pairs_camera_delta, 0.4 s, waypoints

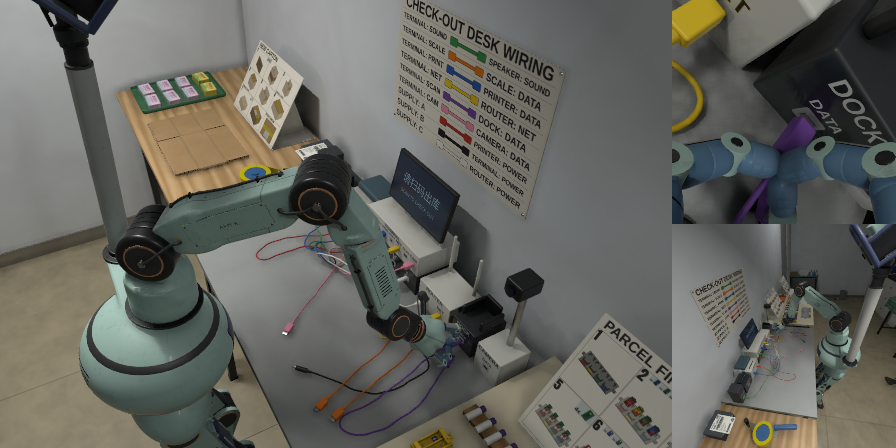R 276 293 1348, 65 37 67, 64 22 -74, 1, tips 0 -11 133, 4 2 130, -9 4 133. Base. Camera 1112, 0 -77 -63

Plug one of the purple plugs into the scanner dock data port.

position x=+10 y=-4 z=+4 rotation rx=+0.2 ry=+0.1 rz=-0.2 grip=-1 thumb thumb_x=+0 thumb_y=+7 thumb_z=-5 index index_x=-6 index_y=-3 index_z=-4 middle middle_x=+11 middle_y=-5 middle_z=-7 | base forward=+0 left=+0 turn_left=+0.0
